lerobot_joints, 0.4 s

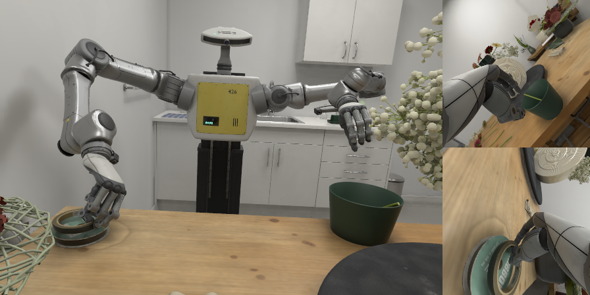R joints 98 55 -130 79 -11 0 86, 813 -256 38, 48 -28 -83, 50 87 0, 0, tips 18 40 122, 19 62 123, 7 48 68, -11 47 60. L joints 15 101 -5 126 -130 40 -133, 572 377 193, 54 10 -84, -82 26 -50, 39, tips 14 -23 134, 25 -79 135, 6 -78 135, -11 -79 131. Torso joints 689. Camera 1363 8 345, -97 0 -23, -1 100 5
{"right_j1.pos": 97.8, "right_j2.pos": 55.2, "right_j3.pos": -129.9, "right_j4.pos": 79.2, "right_j5.pos": -10.5, "right_j6.pos": 0.2, "right_j7.pos": 85.6, "right_grip.pos": 0, "right_thumb_x.pos": 17.9, "right_thumb_y.pos": 39.9, "right_thumb_z.pos": 122.0, "right_index_x.pos": 19.4, "right_index_y.pos": 61.8, "right_index_z.pos": 123.3, "right_middle_x.pos": 7.4, "right_middle_y.pos": 48.2, "right_middle_z.pos": 67.7, "right_ring_x.pos": -10.9, "right_ring_y.pos": 46.9, "right_ring_z.pos": 60.4, "left_j1.pos": 15.1, "left_j2.pos": 100.5, "left_j3.pos": -5.4, "left_j4.pos": 126.3, "left_j5.pos": -130.3, "left_j6.pos": 40.3, "left_j7.pos": -133.3, "left_grip.pos": 38, "left_thumb_x.pos": 14.0, "left_thumb_y.pos": -23.0, "left_thumb_z.pos": 134.0, "left_index_x.pos": 25.1, "left_index_y.pos": -78.5, "left_index_z.pos": 134.9, "left_middle_x.pos": 6.4, "left_middle_y.pos": -77.7, "left_middle_z.pos": 135.0, "left_ring_x.pos": -11.3, "left_ring_y.pos": -79.2, "left_ring_z.pos": 131.1, "t1.pos": 689.2}

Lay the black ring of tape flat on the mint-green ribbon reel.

{"right_j1.pos": 96.2, "right_j2.pos": 55.2, "right_j3.pos": -128.9, "right_j4.pos": 79.0, "right_j5.pos": -10.8, "right_j6.pos": -1.1, "right_j7.pos": 85.2, "right_grip.pos": 0, "right_thumb_x.pos": 17.9, "right_thumb_y.pos": 52.8, "right_thumb_z.pos": 117.0, "right_index_x.pos": 20.7, "right_index_y.pos": 51.3, "right_index_z.pos": 118.1, "right_middle_x.pos": 7.4, "right_middle_y.pos": 48.2, "right_middle_z.pos": 67.6, "right_ring_x.pos": -10.9, "right_ring_y.pos": 47.0, "right_ring_z.pos": 60.4, "left_j1.pos": 15.0, "left_j2.pos": 100.6, "left_j3.pos": -5.4, "left_j4.pos": 126.4, "left_j5.pos": -130.4, "left_j6.pos": 40.2, "left_j7.pos": -133.2, "left_grip.pos": 38, "left_thumb_x.pos": 13.9, "left_thumb_y.pos": -22.3, "left_thumb_z.pos": 134.1, "left_index_x.pos": 25.1, "left_index_y.pos": -78.6, "left_index_z.pos": 134.9, "left_middle_x.pos": 6.4, "left_middle_y.pos": -77.3, "left_middle_z.pos": 135.0, "left_ring_x.pos": -11.3, "left_ring_y.pos": -79.6, "left_ring_z.pos": 131.1, "t1.pos": 689.3}
